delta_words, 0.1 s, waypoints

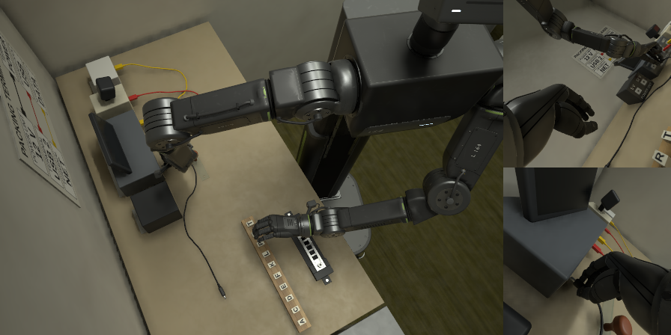R -268 1152 553, -9 99 -5, -51 -1 86, 6, tips 13 30 105, 20 50 105, 5 48 104, -8 36 47, -18 35 43. L 29 1054 291, -72 67 -17, 69 72 -9, 9, tips 13 -28 105, 18 -50 106, 3 -50 106, -10 -51 102, -23 -52 92. Base. Camera 1198, 1 91 42, 100 -1 0

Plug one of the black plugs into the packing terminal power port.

R left 3 down 1 near 1 tipaway 0 close 6t502523490i498491497m499489494r500500500l500500500 L right 0 close 1t500500500i500500500m500500500r500500500l500500500 B500500500
